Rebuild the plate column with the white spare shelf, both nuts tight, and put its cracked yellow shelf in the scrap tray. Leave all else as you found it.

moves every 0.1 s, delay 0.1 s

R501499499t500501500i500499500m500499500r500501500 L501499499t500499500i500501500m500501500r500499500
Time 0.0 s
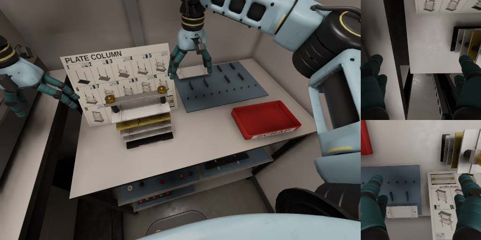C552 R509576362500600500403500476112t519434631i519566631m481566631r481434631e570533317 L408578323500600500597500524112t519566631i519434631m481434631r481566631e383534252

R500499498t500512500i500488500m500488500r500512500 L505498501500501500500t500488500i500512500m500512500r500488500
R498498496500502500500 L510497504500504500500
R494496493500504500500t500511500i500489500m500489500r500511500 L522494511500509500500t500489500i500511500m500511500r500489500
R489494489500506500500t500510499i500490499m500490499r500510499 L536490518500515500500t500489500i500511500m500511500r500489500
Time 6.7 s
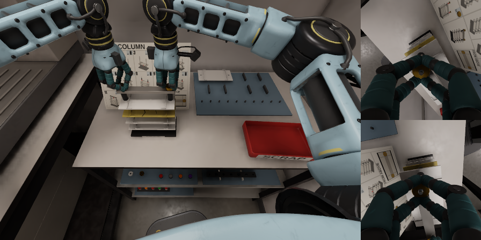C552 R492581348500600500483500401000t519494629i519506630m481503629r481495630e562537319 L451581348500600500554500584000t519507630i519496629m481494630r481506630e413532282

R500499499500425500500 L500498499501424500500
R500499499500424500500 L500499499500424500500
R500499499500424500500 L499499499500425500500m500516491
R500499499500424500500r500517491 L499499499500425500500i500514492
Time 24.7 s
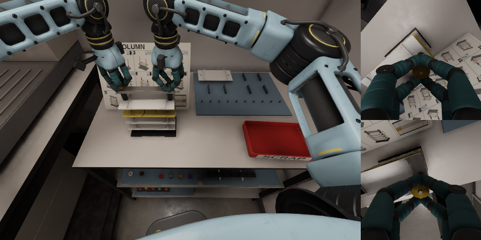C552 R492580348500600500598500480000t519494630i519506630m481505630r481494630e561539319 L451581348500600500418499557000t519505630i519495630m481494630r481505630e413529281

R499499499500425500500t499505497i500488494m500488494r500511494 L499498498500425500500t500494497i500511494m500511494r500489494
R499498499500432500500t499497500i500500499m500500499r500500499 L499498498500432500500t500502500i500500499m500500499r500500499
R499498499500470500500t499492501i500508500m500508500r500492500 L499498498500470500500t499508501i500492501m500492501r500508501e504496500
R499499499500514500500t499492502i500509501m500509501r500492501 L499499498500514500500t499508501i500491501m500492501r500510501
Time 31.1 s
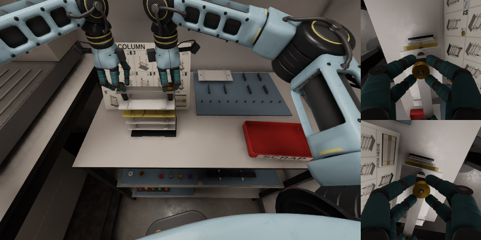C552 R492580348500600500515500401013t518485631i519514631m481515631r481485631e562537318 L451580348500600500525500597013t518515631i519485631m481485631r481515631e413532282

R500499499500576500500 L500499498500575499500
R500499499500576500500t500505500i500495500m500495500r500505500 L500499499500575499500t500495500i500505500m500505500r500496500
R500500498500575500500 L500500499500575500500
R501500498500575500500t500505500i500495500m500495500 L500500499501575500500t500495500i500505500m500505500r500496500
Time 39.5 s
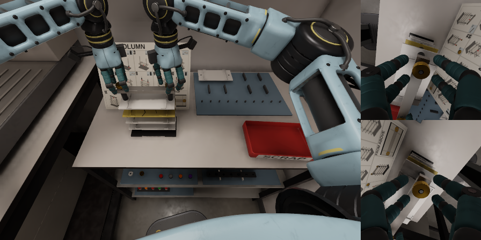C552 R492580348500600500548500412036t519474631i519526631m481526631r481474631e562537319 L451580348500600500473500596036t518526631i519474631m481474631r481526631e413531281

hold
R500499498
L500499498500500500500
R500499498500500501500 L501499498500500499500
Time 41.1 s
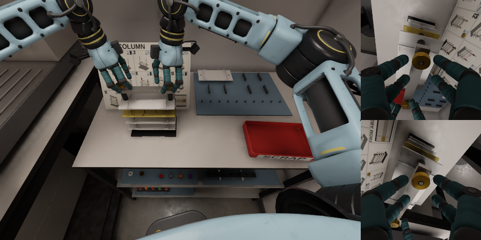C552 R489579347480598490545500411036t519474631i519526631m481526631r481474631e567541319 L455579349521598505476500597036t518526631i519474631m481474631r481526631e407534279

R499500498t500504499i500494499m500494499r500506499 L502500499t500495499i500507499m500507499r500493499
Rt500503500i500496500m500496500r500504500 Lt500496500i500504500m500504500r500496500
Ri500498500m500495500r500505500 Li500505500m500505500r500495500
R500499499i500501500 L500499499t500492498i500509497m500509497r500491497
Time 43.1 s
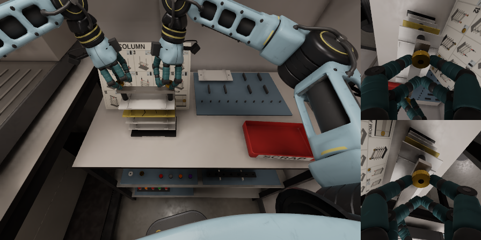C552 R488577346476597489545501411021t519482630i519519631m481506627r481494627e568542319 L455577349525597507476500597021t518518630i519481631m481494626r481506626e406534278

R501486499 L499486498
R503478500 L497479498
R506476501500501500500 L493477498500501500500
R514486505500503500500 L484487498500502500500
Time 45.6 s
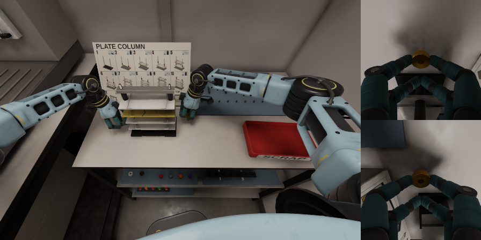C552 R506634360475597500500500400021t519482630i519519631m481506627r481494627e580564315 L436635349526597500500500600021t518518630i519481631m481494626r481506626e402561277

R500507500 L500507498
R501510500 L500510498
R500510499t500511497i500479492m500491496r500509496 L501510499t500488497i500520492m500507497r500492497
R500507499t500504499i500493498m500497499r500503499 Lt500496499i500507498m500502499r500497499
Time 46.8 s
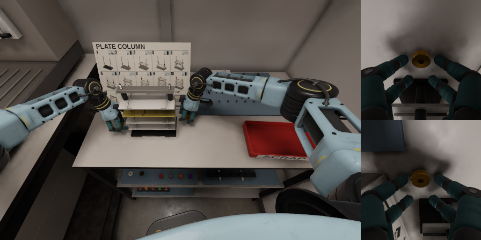C552 R506638361475597500500500400039t519473631i519528631m481522630r481478630e579566315 L436638349526597500501500600039t518528630i519473630m481479630r481521630e403563277

Ri500501500m500503501 Lt500499500i500502500m500501500r500499500
Ri500497500 L500500498t500490498i500514497m500512497r500488497
Ri500496500 Lt500484497i500523494m500521493r500479493
Rt500503500i500494499m500494499r500505499 Lt500484496i500524492m500521492r500479492
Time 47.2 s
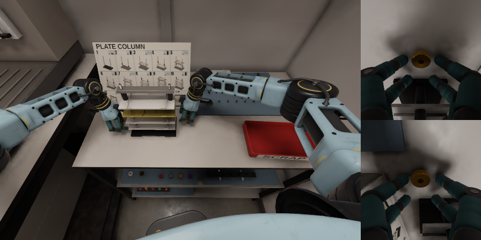C552 R506638361475597500500500400040t519474631i519530631m481525631r481475631e579566315 L436638349526597500500500600038t518528630i519473630m481478630r481522630e403563277

Rt500507499i500489498m500488497r500511498 Lt500504502i500493503m500489503r500511503
Rt500505499i500494499m500493498r500507499 Lt500506503i500489504
Rt500497501i500501501m500505501r500496501 Lt500507503i500488504
Rt500495501 Lt500506502i500490502
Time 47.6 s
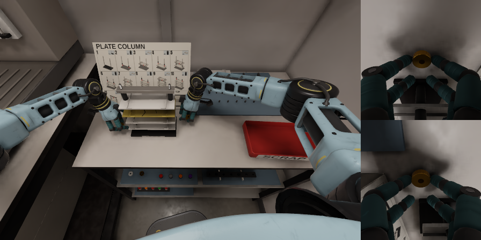C552 R506638361475597500500500400026t519479630i519521630m481518629r481482630e579566315 L436638348526597500500500600031t518524631i519477631m481480630r481520630e403563277

Rt500495501i500504501 Li500492501
hold
hold
Ri500501500 Lt500502500
Rt500499500 Li500498500
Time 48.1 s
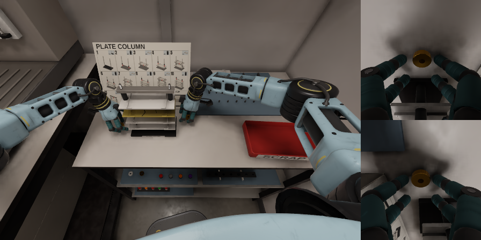C552 R506638361475597500500500400035t519474631i519526631m481526631r481475631e579566315 L436638349526597500500500600041t518528632i519471632m481474631r481526631e403562277

Lt500501500i500499500
hold
Lt501500500i500501500
Lt501500499
R501496499 L500500499t501499499
R503490499 L499496499i500502500
R506477499t500503500i500495499m500495499r500505499 L496490499t500499500i500503500
R510461498t500509498i500487497m500486497r500513497 L494480499t499499500
R511446494500501499500t500503499i500495499m500494499r500505499 L492470498i500503499m500503499r500497499
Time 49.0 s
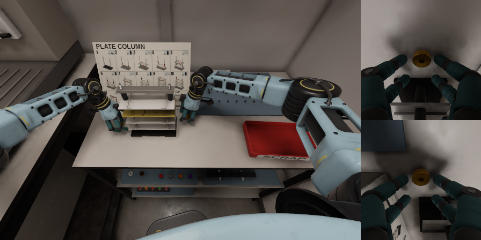C552 R507637361475597500500500400036t519474631i519526631m481526631r481475631e580565315 L436638348526597500500500600039t519527631i519472631m481474631r481526631e403562277

R508435490500500497500t500498501i500503501m500503501r500497501 L491460497500499500500t499493498i500511497m500511497r500489497
R504430486500500495500t500496501 L492454496500497500500t500497500i500505499m500505499r500495499
R501427484499500494500t500497501m500506501r500494501e501467502 L494449496500495500500t500492498i500514496m500512497r500488497e489475493
R500426484499500493500 L496447495500494500500t500502501i500497501m500496501r500505501e490473494
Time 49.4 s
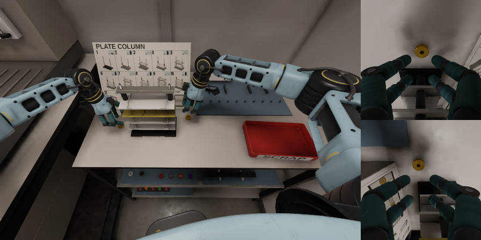C552 R510618359476597501499500400030t519476631i519522631m481522631r481478631e585558314 L433627348526597500499500600027t518522630i519479630m481480629r481519629e399557275

R499425484499500493500 L498447494500494500500t500502501m500495502
R496426483499500493500 L498447494500494500500r500508502
R491427483500500493500 L499447494499494500500
R478435484500500493500 L499447494499494500500
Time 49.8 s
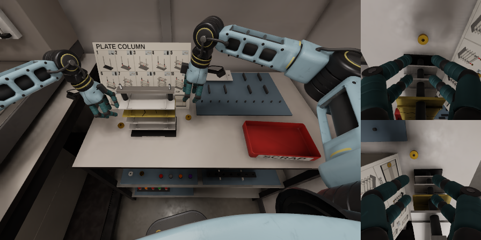C552 R510595354483599501499500400034t519475631i519525631m481525631r481475631e585547314 L433610347525597503493499600029t518523631i519478630m481478631r481523630e396549272

R462445486500500493500 L499447494499494500500m500499500
R446461489499500492500 L498447494500494500500
R434476492499500493500 L498448495500494500500
R430488494500500493500 L498451495500494500500
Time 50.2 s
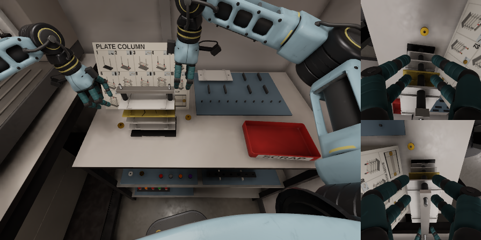C552 R500576350491600500499500400034t519475631i519525631m481525631r481475631e573538317 L432593346525597504486499599031t518524631i519477631m481476631r481524631e394542270

R430496495501500494500 L499457495500495500500
R440499496 L500465495500496500500
R455500496501500497500 L501475496500497500500
R472500497 L501484497
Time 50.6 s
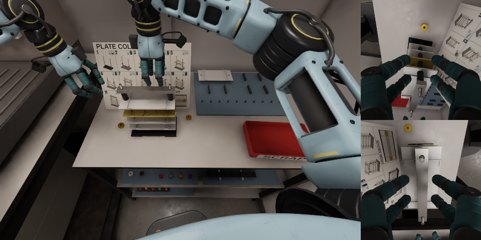C552 R479573349499600499499499400034t519475631i519525631m481525631r481475631e548534317 L432579344525597506480499598031t518524631i519477631m481476631r481524631e394537269

R486500499
hold
R500500500
hold
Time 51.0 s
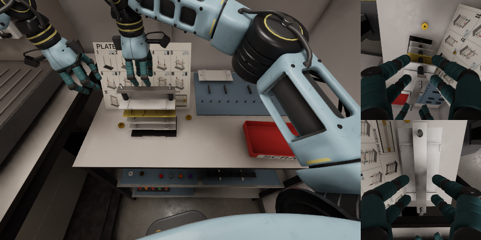C552 R472574348500600500499500400034t519475631i519525631m481525631r481475631e540534315 L432575344525597506478499598031t518524631i519477631m481476631r481524631e395535269

hold
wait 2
L502499499
R503499499
hold
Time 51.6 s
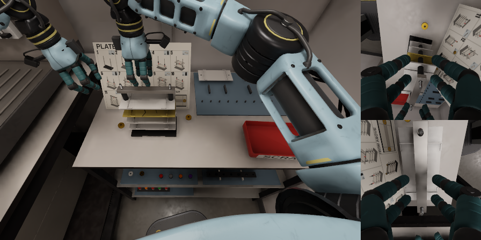C552 R471574348500600500499500400034t519475631i519525631m481525631r481475631e540534315 L432575344525597506478499598031t518524631i519477631m481476631r481524631e394535268

hold
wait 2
R501505499
R501511498500499500500
R501520498 L502500499
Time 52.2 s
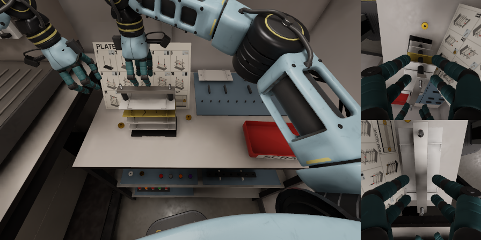C552 R472574349500600500499500400034t519475631i519525631m481525631r481475631e540534316 L432575344525597506478499598031t518524631i519477631m481476631r481524631e395535269

R502526498
R502525499
R502519499t500506500i500494500m500494500r500505500
R501512499t500503500i500497500m500497500r500502500
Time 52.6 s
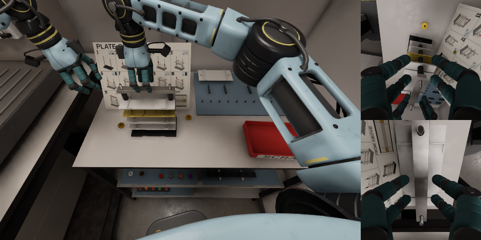C552 R472581348500600500500500400034t519475631i519525631m481525631r481475631e541537317 L432575344525597506478499598031t518524631i519477631m481476631r481524631e395535269

R501507499501500500500t500508498i500487497m500488497r500512497
Rt500505500i500495500m500495500r500504500
Ri500495500m500496500r500504500
Rt500502500i500496499m500496499r500503500 L501499499
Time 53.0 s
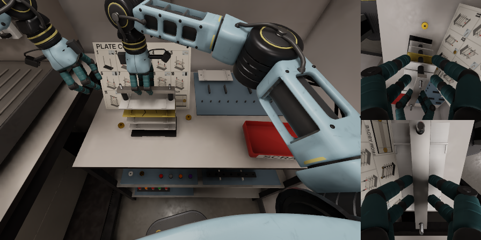C552 R472584348500600500500500400021t519481630i519518631m481518630r481481630e541539317 L432575344525597506478499598031t518524631i519477631m481476631r481524631e395535269

Rt500509496i500484494m500485494r500515495
Rt500516493i500474488m500475488r500525489
Rt500517492i500472486m500473487r500526487
R502496499i500473486
R502490499
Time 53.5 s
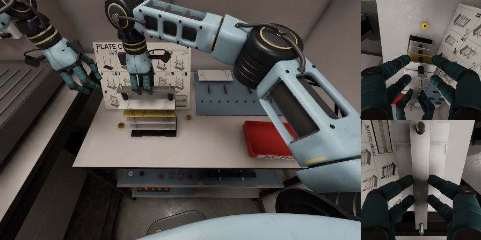C552 R472584348500600501500501400018t519483630i519517631m481517630r481483630e542539317 L432575344525597506478499598031t518524631i519477631m481476631r481524631e395535269

R502478499
R501464498500500500500
R505460496
R511467493
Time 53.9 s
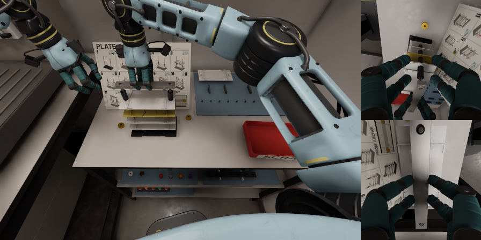C552 R472577348500600501500501400018t519483630i519517631m481517630r481483630e541536316 L432575344525597506478499598031t518524631i519477631m481476631r481524631e395535269

R523481486
R536497479
R549509472
R557517468
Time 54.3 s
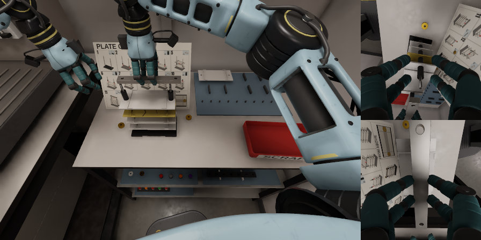C552 R479572344500600501500501400018t519483630i519517631m481517630r481483630e547533317 L432575344525597506478499598031t518524631i519477631m481476631r481524631e395535269

R561521465
R563522464e568511494
R563526467
R562531472
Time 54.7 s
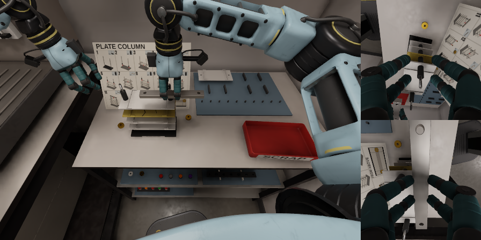C552 R497578334499600502500502400018t519483630i519517631m481517630r481483630e568536318 L432575344525597506478499598031t518524631i519477631m481476631r481524631e394535268

R559539481
R555546491
R549552502
R543557511
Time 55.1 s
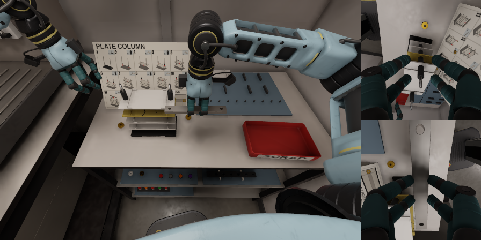C552 R515590329499600501500501400018t519483630i519517631m481517630r481483630e588542313 L432575344525597506478499598031t518524631i519477631m481476631r481524631e394535269

R538558518
R535560522
R534560523
R534560523
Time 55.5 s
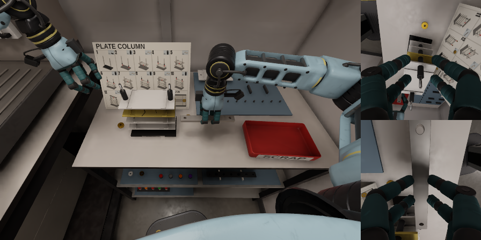C552 R527609335500600500500500400018t519483630i519517631m481517630r481483630e598550307 L432575344525597506478499598031t518524631i519477631m481476631r481524631e394535269

R533558523e509515492
R532556522
R527547519
R521536514
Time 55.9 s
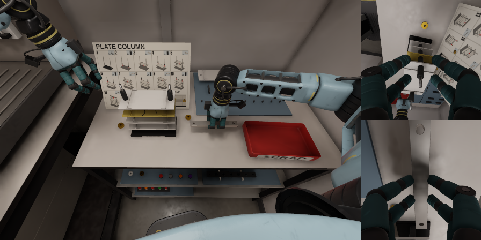C552 R536625342500600500500500400018t519483630i519517631m481517630r481483630e601555304 L432575344525597506478499598031t518524631i519477631m481476631r481524631e394535269

R513523509t500515494
hold
R503504501
hold
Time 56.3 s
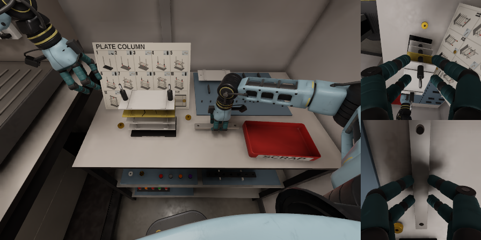C552 R541635346500600500500500400018t519483630i519517631m481517630r481483630e602558303 L432575344525597506478499598031t518524631i519477631m481476631r481524631e394535269

hold
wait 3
R498498499
hold
hold
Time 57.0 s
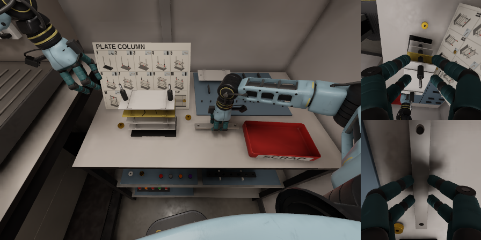C552 R541636346500600500500500400018t519483630i519517631m481517630r481483630e602558303 L432575344525597506478499598031t518524631i519477631m481476631r481524631e394535269

R499499499
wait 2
R500503499500500499500
R499507499499500499500
R499510498
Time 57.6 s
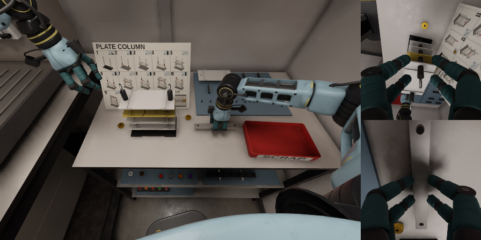C552 R541636346501600500500500400018t519483630i519517631m481517630r481483630e601558304 L432575344525597506478499598031t518524631i519477631m481476631r481524631e394535269

R499511498t500511496i500479490m500480491r500519491
R500508499t500504499i500493498m500493498r500507498
Rt500499500i500501500m500501500r500499500
Rt500497500i500503500m500503500r500497500
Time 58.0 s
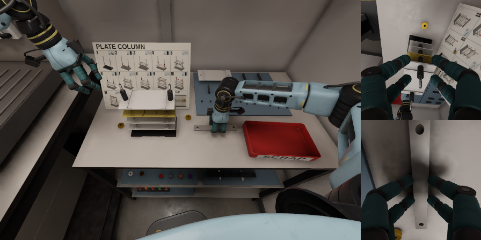C552 R541640346501600499500499400019t518482630i519518631m481518630r481482630e600560304 L432575344525597506478499598031t518524631i519477631m481476631r481524631e394535269

Rt500496500i500504500m500504500r500496500
hold
Ri500504500m500503500r500497500
Rt500498500m500503500r500497500
Ri500503500
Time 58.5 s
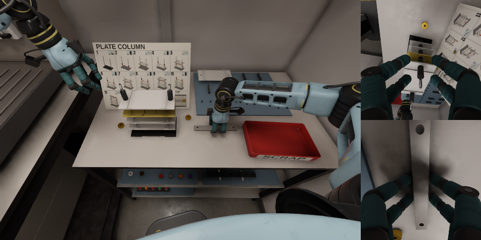C552 R541640346501600500500500400028t519478630i519522631m481522631r481478630e600560304 L432575344525597506478499598031t518524631i519477631m481476631r481524631e394535269

hold
Rt500499500m500501500
Rt500499501r500499501
Rt500499501
Rm500501500
hold
R500496499r500499500 L500500499500500499500t500498499i500503499m500504499r500497499
R500490499 L501500499t500493498i500511497m500511497r500489497
R498478499500501501500t500503499i500496499m500497499r500504499 L502501499500499498500t500497499i500504499m500505499r500496499
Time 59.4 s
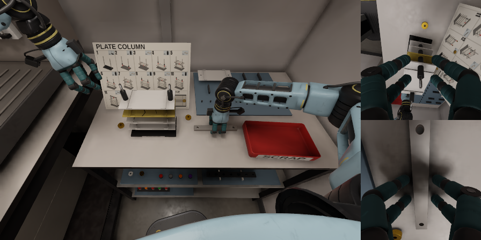C552 R541639346501600500500500400033t518475631i519525631m481525631r481476631e600560304 L432575344525597506478499598030t518523631i519477631m481477631r481524631e394535269

R495463498501502502500t500509497i500487496m500488497r500514496 L504502498501498496500t500493498i500511497m500512496r500489497
R486452498502504506500t500502500i500498500m500497500r500502500 L505504498502497494500t500503502i500495502m500495502r500504502
R474445497503507512500t500505499i500492498m500493498r500508498 L507505498503496492500m500494502
R464445497503510516500t500497502i500505502m500504502r500495502 L508507499503495490500
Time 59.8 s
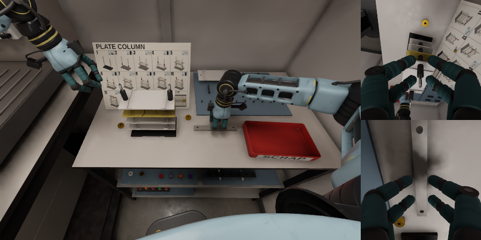C552 R539630346499600501498501400020t519481629i519517629m481518629r481483629e602557303 L433576344528596507477500597016t518518629i519485629m481486629r481515629e393536268

R458444497503512519500 L510508499503494489500t500502500
R455445497503513520500t500497501e500488501 L511509499503494488500
R454445497504513521500e499486502 L511508499504494488500
R454445497504513521500e498487503 L511508499504494488500
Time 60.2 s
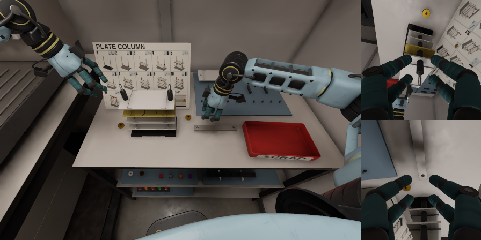C552 R527613346481598506486503401026t518479631i519521631m481521631r481479631e603554303 L436579345538592512471499596028t518522631i519478631m481478631r481521631e391539266

R453445497504512522500 L511508498504494488500
R454446496504512521500 L510507498503495489500
R456449496504511520500 L508506499503496491500
R463457497503510517500 L506504499502497493500
